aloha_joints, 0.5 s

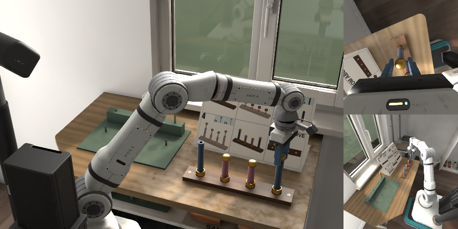R joints 57 31 74 0 75 -130, 393 -507 159, 0 0 -100, -96 28 0, 39. Torso joints 331. Base. Camera -860 -609 1038, 81 31 -51, 35 -94 -1
[0.990, 0.545, 1.294, 0.000, 1.304, -2.273, 0.35, 0.331, 0.000, 0.000, 0.000]

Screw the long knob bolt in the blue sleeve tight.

[0.990, 0.546, 1.294, 0.000, 1.304, -2.273, 0.23, 0.331, 0.000, 0.000, 0.000]
